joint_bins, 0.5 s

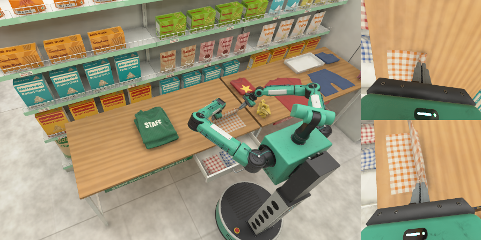R joints 90 43 -110 91 111 -42 123, 653 -149 917, 13 53 -84, 99 1 16, 2. L joints 96 29 -115 93 86 -64 -24, 642 132 917, 16 1 -99, 99 1 16, 2. Torso joints 670. Base. Camera -305 938 2359, 56 -30 -77, -42 -90 4

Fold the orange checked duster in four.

139 144 97 174 59 175 179 1 127 137 115 178 62 136 193 0 126 128 128 128
